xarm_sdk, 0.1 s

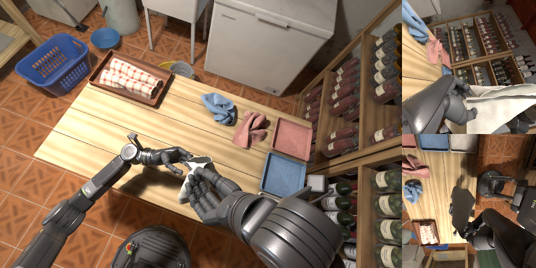R 476 -59 459, 51 76 -40, -34 -25 -91, 0, tips 10 46 122, 21 46 124, 4 56 126, -12 50 121, -27 49 109. L 522 -7 211, -43 -80 41, -84 53 16, 29, tips 15 -24 124, 21 -69 125, 4 -68 126, -13 -70 122, -27 -72 109. Base. Camera 385 -48 858, 39 5 -92, 34 -93 9
right.set_servo_cartesian([475.5, -59.4, 459.0, -113.9, 7.7, -37.3])
right.set_gripper_position(0)
right.move_thumb(9.8, 46.3, 122.4)
right.move_index(20.8, 46.2, 124.2)
right.move_middle(4.4, 55.6, 125.7)
right.move_ring(-12.0, 49.8, 121.4)
right.move_little(-26.9, 49.3, 109.2)
left.set_servo_cartesian([522.2, -7.1, 211.5, 21.0, -63.6, 38.8])
left.set_gripper_position(260)
left.move_thumb(14.8, -24.3, 124.2)
left.move_index(21.0, -69.2, 125.4)
left.move_middle(3.8, -68.2, 125.6)
left.move_ring(-12.7, -69.8, 121.6)
left.move_little(-27.3, -71.9, 109.4)
base.move(0.0, 0.0, 0.0)

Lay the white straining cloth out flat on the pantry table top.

right.set_servo_cartesian([475.4, -59.3, 459.0, -114.0, 7.6, -37.4])
right.set_gripper_position(4)
right.move_thumb(15.8, 53.2, 120.3)
right.move_index(20.2, 42.0, 122.3)
right.move_middle(4.6, 51.6, 123.9)
right.move_little(-27.0, 49.3, 109.2)
left.set_servo_cartesian([522.2, -7.2, 211.4, 21.0, -63.6, 38.8])
left.set_gripper_position(185)
left.move_thumb(14.8, -27.6, 124.2)
left.move_index(21.0, -64.2, 125.4)
left.move_middle(3.8, -62.2, 125.7)
left.move_ring(-12.7, -64.8, 121.6)
left.move_little(-27.3, -66.9, 109.4)
